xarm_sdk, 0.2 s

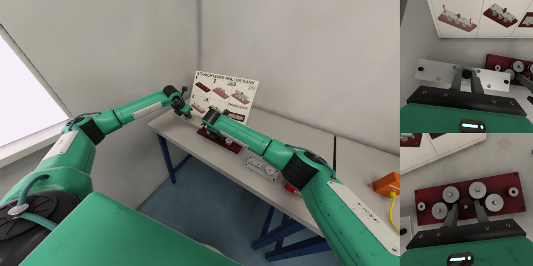R 691 136 34, 45 -12 -89, -26 -97 0, 39. L 731 348 96, 48 -13 -87, -27 -96 0, 21. Base. Camera 134 34 579, 68 27 -68, 37 -93 0
right.set_servo_cartesian([691.2, 135.5, 33.8, -179.7, -27.7, -15.2])
right.set_gripper_position(300)
left.set_servo_cartesian([730.8, 348.3, 96.2, -179.9, -29.6, -15.6])
left.set_gripper_position(159)
base.move(0.0, 0.0, 0.0)

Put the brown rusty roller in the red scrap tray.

right.set_servo_cartesian([691.0, 134.9, 42.4, -179.6, -27.8, -15.3])
right.set_gripper_position(0)
left.set_servo_cartesian([730.7, 348.2, 96.9, -179.8, -29.6, -15.6])
left.set_gripper_position(3)
